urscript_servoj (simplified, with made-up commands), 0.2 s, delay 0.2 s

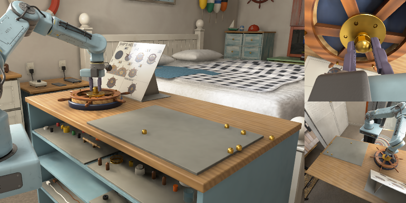R joints -68 62 -55 76 29 80 119, 529 404 72, 0 -1 -100, -72 69 0, 27. Torso joints 505. Base. Camera 95 -767 332, 51 82 -25, 85 -52 1
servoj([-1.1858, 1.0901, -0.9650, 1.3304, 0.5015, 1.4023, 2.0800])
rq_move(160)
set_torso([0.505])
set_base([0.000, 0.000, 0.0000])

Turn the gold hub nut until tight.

servoj([-1.2040, 1.1007, -0.9962, 1.3417, 0.5205, 1.4103, 2.1702])
rq_move(255)
set_base([0.000, 0.000, -0.0001])
